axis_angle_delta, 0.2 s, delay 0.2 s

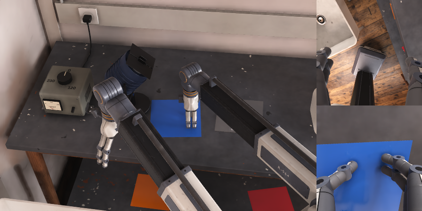R 735 -189 16, -1 1 -100, -80 59 1, 42, tips 0 -30 145, 12 29 146, -12 29 146. L 614 189 259, 0 0 -100, 28 -96 0, 126, tips 0 75 145, 12 -74 147, -12 -74 147. Camera -282 581 1453, 59 -36 -73, -57 -82 -6

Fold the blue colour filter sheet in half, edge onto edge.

right position: -0.5 0.5 -0.3; rotation: 0.28 0.28 -0.92 1.1; gripper: 4.6; thumb: 0.0 -0.3 0.1; index: 0.0 0.2 0.0; middle: 0.0 0.2 0.0
left position: 0.1 0.0 0.0
